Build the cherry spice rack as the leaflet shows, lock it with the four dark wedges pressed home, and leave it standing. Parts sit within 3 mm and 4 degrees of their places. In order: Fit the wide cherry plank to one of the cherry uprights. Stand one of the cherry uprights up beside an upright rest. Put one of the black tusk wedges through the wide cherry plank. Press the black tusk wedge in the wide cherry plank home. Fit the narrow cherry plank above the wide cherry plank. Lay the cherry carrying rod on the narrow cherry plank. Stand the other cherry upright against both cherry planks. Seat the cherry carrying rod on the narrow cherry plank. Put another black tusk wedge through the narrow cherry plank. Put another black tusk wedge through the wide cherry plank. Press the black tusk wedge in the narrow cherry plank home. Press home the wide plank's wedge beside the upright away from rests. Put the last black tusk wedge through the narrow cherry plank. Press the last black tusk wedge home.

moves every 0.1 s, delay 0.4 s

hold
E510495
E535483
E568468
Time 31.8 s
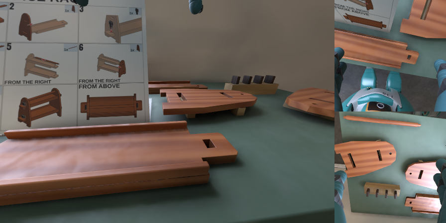C525 R589453302500600500403500474126t500425646i512574647m488574647e621418239 L491480299500600500597500526126t500575645i512426647m488426647e417425284 E485525

E597455
E610449
E602452
E575465
hold
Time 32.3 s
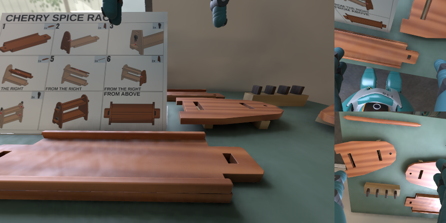C522 R599455294500600500401500486126t500425646i512574647m488574647e624420228 L502482303500600500599500514126t500575645i512426647m488426647e427427297 E498519

hold
hold
hold
hold
hold
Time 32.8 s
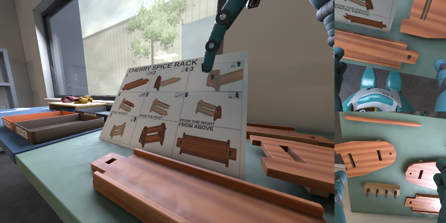C509 R618462237500600500405500532126t500425646i512574647m488574647e611427166 L535489289500600500595500468126t500575645i512426647m488426647e466433317 E520509

hold
E492501
E470506
E437513
E404520
E378526
E365529
E367528
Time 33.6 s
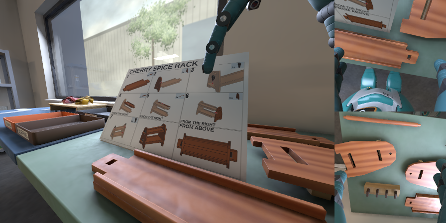C509 R618462237500600500405500532126t500425646i512574647m488574647e610427166 L536489289500600500595500468126t500575645i512426647m488426647e467433318 E516509

E384524
E414518
hold
hold
hold
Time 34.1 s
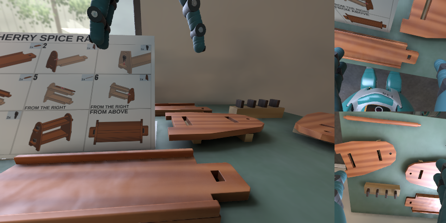C516 R593457296500600500402500478126t500425646i512574647m488574647e623423232 L495484298500600500598500522126t500575645i512426647m488426647e422429286 E479517

hold
hold
hold
hold
hold
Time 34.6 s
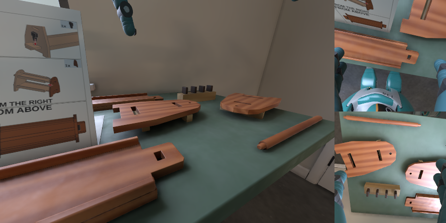C521 R562457323500600500417500444126t500425646i512574647m488574647e613422274 L469483290500600500583500556126t500575645i512426647m488426647e405428252 E466520

B500498499
B500496498
B501493497
B501491496
B501488494
B502486493
B502483492
B502481491
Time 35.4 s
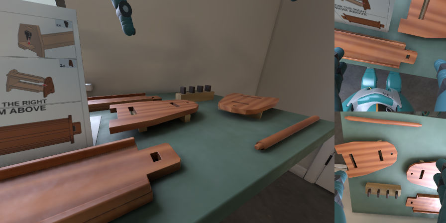C520 R561456327500600500418500443126t500425646i512574647m488574647e613421279 L469482292500600500582500557126t500575645i512426647m488426647e406427254 E466520

B502479490
B503477489
B503474488
B503472487
B503471486
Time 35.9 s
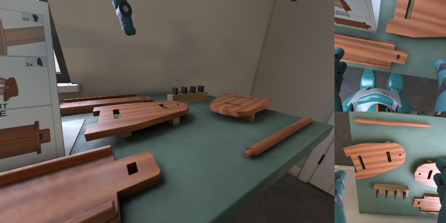C521 R562460323500600500417500445126t500425646i512574647m488574647e614425274 L470486290500600500583500555126t500575645i512426647m488426647e406431254 E466520

B503469485
B503468484
B503466483
B503465483
B503463483
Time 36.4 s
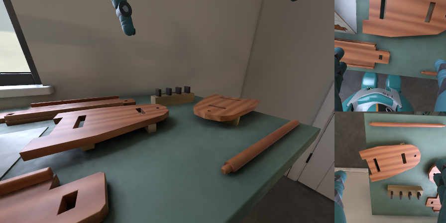C520 R565455326500600500417500444126t500425646i512574647m488574647e618420278 L473482292500600500583500556126t500575645i512426647m488426647e410427256 E466520

B504462482
B504462481
B504461481
B504460481
B504460481
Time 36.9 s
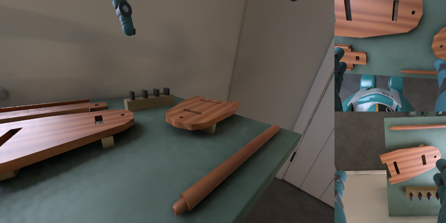C520 R565458325500600500417500445126t500425646i512574647m488574647e618423276 L473485292500600500583500555126t500575645i512426647m488426647e410429256 E466520

B504460481
B504460481
B504459480
B504460480
B503460481
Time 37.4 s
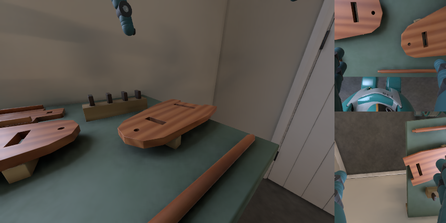C520 R566453324500600500417500445126t500425646i512574647m488574647e619418276 L474480291500600500583500555126t500575645i512426647m488426647e411424256 E466520

B503461482
B504462482
B504463482
B504464482
B503465483
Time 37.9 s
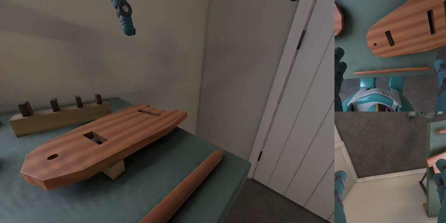C520 R566456326500600500415500447126t500425646i512574647m488574647e618421276 L473483295500600500585500553126t500575645i512426647m488426647e409427261 E466520

B503466484
B503468485
B503470485
B503471486
B503473487
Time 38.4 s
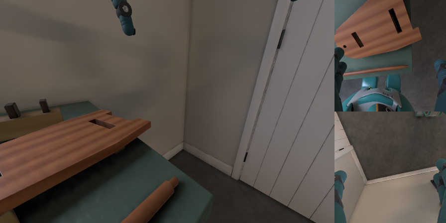C522 R563456327500600500418500443126t500425646i512574647m488574647e617421279 L471483292500600500582500557126t500575645i512426647m488426647e409428255 E466520

B503475488
B503477489
B502479490
B502482492
B502485493
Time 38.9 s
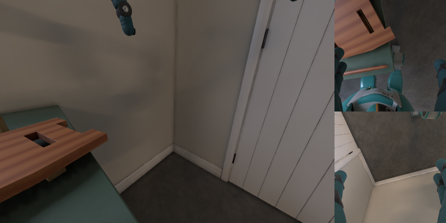C520 R567452327500600500416500445126t500425646i512574647m488574647e619417278 L474479294500600500584500555126t500575645i512426647m488426647e411423259 E466520

B501487493
B501489494
B501491496
B501494498
B500497499
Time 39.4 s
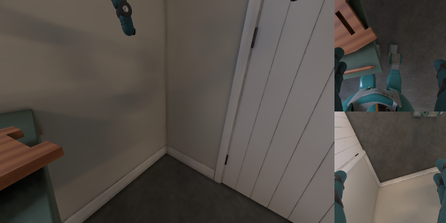C520 R562455328500600500417500444126t500425646i512574647m488574647e614420279 L470481293500600500583500556126t500575645i512426647m488426647e406426256 E466520

hold
hold
hold
hold
hold
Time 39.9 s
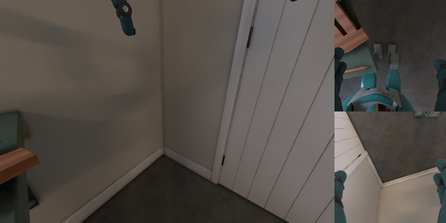C520 R563457328500600500417500444126t500425646i512574647m488574647e615422279 L471484294500600500583500556126t500575645i512426647m488426647e407428256 E466520

E511500
E535499
E568497
E600496
E627494
E643494
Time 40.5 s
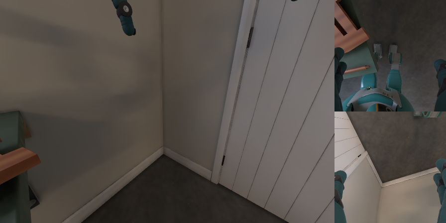C520 R563457328500600500417500444126t500425646i512574647m488574647e615422279 L471484294500600500583500556126t500575645i512426647m488426647e407428256 E467520

E649494
E642494
E623495
E595496
E559497
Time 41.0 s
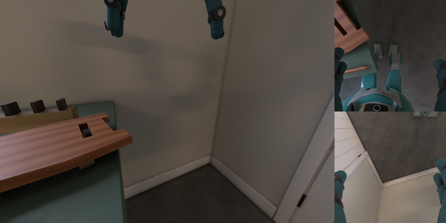C519 R600459294500600500401500485126t500425646i512574647m488574647e625424227 L502485302500600500599500514126t500575645i512426647m488426647e428430296 E501519

hold
hold
hold
hold
hold
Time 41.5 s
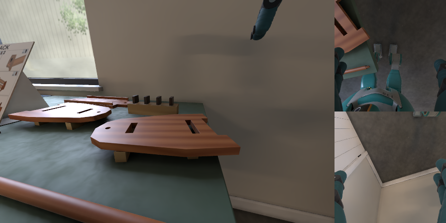C517 R612454210500600500414500550126t500425646i512574647m488574647e590419143 L542480278500600500586500449126t500575645i512426647m488426647e480425320 E533517

hold
hold
Lt500503499i500497499m500497499
Lt500512493i500488494m500488494
Lt500521486i500479487m500479487
Lt500522482i500476484m500476484
Lt500516486i500482487m500482487
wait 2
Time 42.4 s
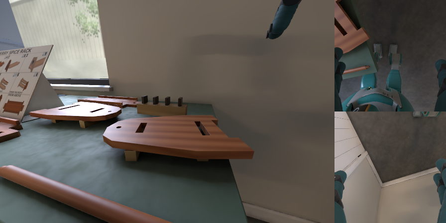C518 R615460206500600500418500557126t500425646i512574647m488574647e588425140 L549486279500600500582500443126t500582642i512419644m488419644e491431326 E534517

hold
L497501504500499500500t500498502i500502501m500502501
L492501508500497500500t500489510i500512508m500512508
L487501513500495500500t500495504i500503503m500503503
L483502517500493500500i500503501m500503501
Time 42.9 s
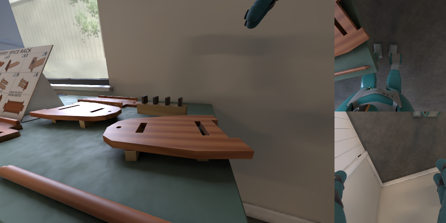C518 R615460206500600500418500557126t500425646i512574647m488574647e588425140 L549486279500600500582500443126t500602626i512398629m488398629e491431326 E534517

L478503523500491500500t500496504i500503501m500503501
L474504528500489500500t500497503i500503501m500503501
L470503532500488500500t500496504i500505503m500505503
L467502534500487501500t500492504i500506503m500506503e455502512
L466502534500486501500t500485507i500512506m500512506
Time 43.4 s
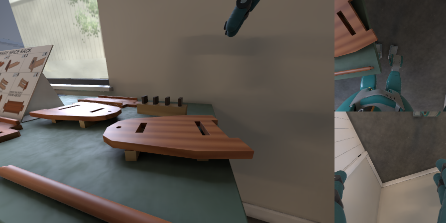C518 R615460206500600500418500557126t500425646i512574647m488574647e588425140 L542487287500600500588500452126t500595631i512405634m488405634e481432331 E534517

L466503534500486500500t500501500i500501501m500501501
L467504535500487500500t500505497
L468503535500487501500
L468503535500486501500i500498499m500498499
L468503536501486501500e458505494
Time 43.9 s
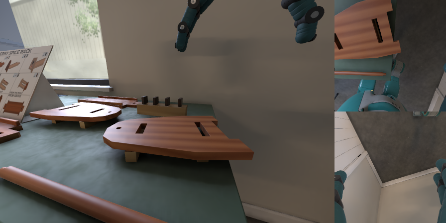C518 R615460206500600500418500557126t500425646i512574647m488574647e588425140 L525489305501600500597499475126t500583639i512415639m488415639e457435337 E534517

L468503536501487500500
L469502536500487500500
L468503535500486500500
L467505534500486501500
L467503535500487501500
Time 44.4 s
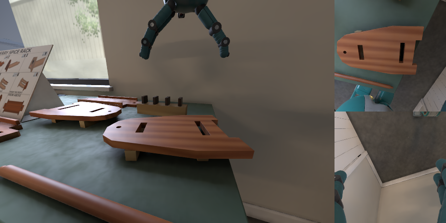C518 R615460206500600500418500557126t500425646i512574647m488574647e588425141 L507491325500600500600500500126t500590635i512411637m488411637e433439336 E534517

L467501537501487500500e474503488
L467501537501486500500
L468501535501486500500
L468503535500487501500
L467502535500487501500
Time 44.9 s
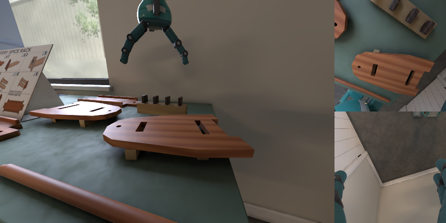C517 R615457205500600500417500556126t500425646i512574647m488574647e589423140 L489490343500600500597500526126t500590635i512411637m488411637e417441329 E534517

L466503535500486500500
L466504534501486500500
L466505534501487500500
L467506535501487501500
L467508534501486501500
